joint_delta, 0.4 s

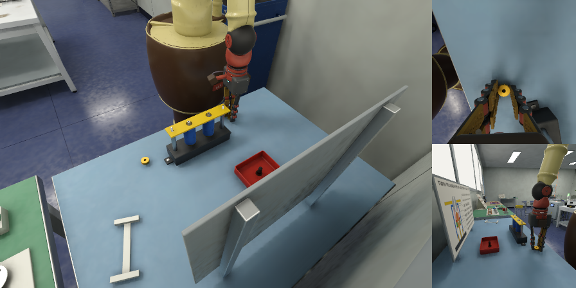R joints 17 7 47 111 -1 15 -86, 393 -112 843, -1 0 -100, 94 -34 0, 23. Torso joints 258. Camera 785 -570 1377, -46 45 -76, 67 74 4

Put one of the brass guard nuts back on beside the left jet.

R500479488514501520499491
